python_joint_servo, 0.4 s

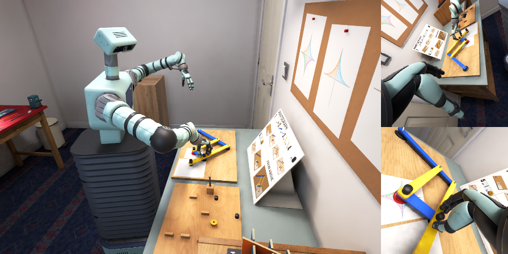R joints 70 60 -86 117 49 -56 81, 466 -133 55, 0 0 -100, 88 47 0, 29, tips 12 18 105, 18 60 106, 3 60 105. L joints 20 85 5 106 139 -93 -9, 420 369 273, 0 0 -100, -50 87 0, 81, tips 13 10 103, 18 -89 104, 3 -90 105. Torso joints 247. Base. Camera 348 -1105 734, 5 88 -46, 100 -8 -5
right.servo_j([1.218, 1.056, -1.499, 2.034, 0.860, -0.974, 1.407])
right.gripper.move(0.029)
right.move_thumb(0.012, 0.018, 0.105)
right.move_index(0.018, 0.060, 0.106)
right.move_middle(0.003, 0.060, 0.105)
left.servo_j([0.344, 1.479, 0.087, 1.855, 2.434, -1.619, -0.154])
left.gripper.move(0.081)
left.move_thumb(0.013, 0.010, 0.103)
left.move_index(0.018, -0.089, 0.104)
left.move_middle(0.003, -0.090, 0.105)
torso.move(0.247)
base.move(0.000, 0.000, 0.000)

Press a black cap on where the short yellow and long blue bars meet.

right.servo_j([1.264, 1.085, -1.490, 2.067, 0.932, -1.000, 1.399])
right.move_thumb(0.013, 0.018, 0.105)
